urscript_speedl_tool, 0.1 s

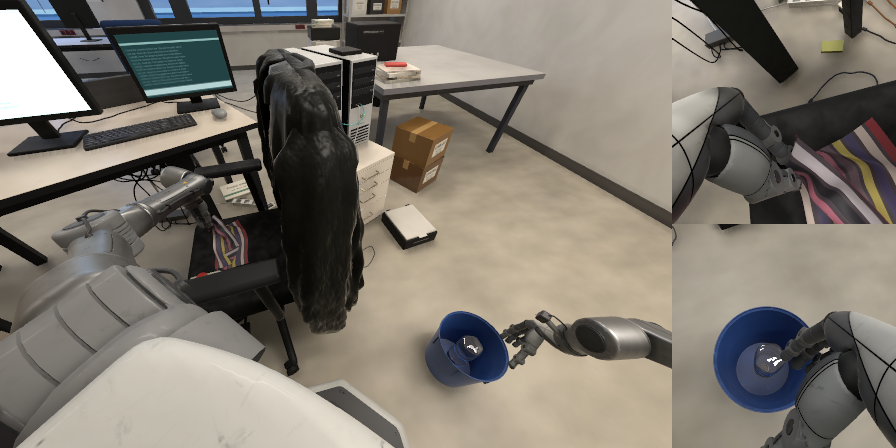R 489 700 187, -46 86 -23, 53 47 71, 91, tips 10 -3 134, 25 105 136, 7 105 136, -11 105 132. L -519 660 641, 26 91 -31, 59 -41 -69, 0, tips 17 -41 136, 25 -54 136, 6 -54 136, -11 -52 132. Camera 1177, 0 72 70, 100 0 0

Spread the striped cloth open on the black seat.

speedl(in_tool([0.000, 0.000, 0.000, 0.00, 0.00, 0.00]), a=5) # right
rq_move(30) # right
set_thumb([0.000, 0.000, 0.000]) # right
set_index([0.000, 0.000, 0.000]) # right
set_middle([0.000, 0.000, 0.000]) # right
set_ring([0.000, 0.000, 0.000]) # right
speedl(in_tool([0.000, 0.000, 0.000, 0.00, 0.00, 0.00]), a=5) # left
rq_move(255) # left
set_thumb([0.000, 0.000, 0.000]) # left
set_index([0.000, 0.000, 0.000]) # left
set_middle([0.000, 0.000, 0.000]) # left
set_ring([0.000, 0.000, 0.000]) # left
